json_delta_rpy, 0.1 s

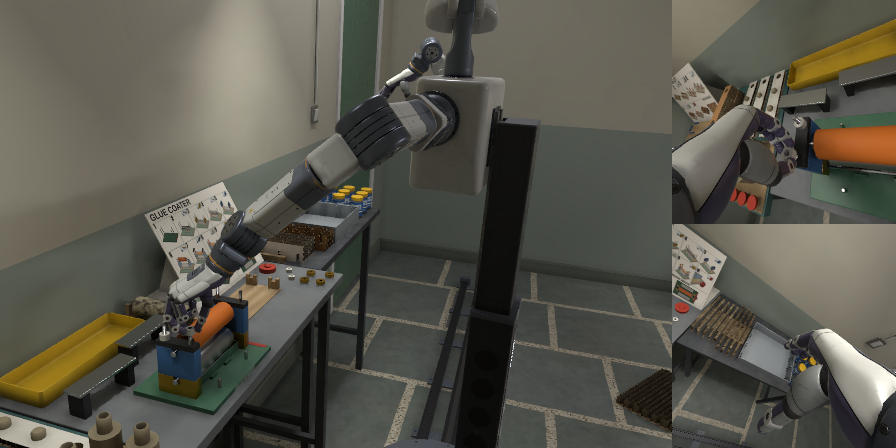R 340 -422 515, 0 0 -100, 100 0 0, 96, tips 15 -12 123, 21 106 124, 4 106 125, -13 107 122, -28 104 102. L 398 627 169, 1 2 -100, -80 -60 -2, 12, tips 15 -33 124, 24 -60 125, 6 -60 125, -11 -43 56, -22 -41 51. Base. Camera -241 1412 701, 37 -88 -30, -91 -40 4

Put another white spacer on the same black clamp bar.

{"left": {"position": {"x": 0.1, "y": 0.0, "z": -2.1}, "grip": 0.00}}
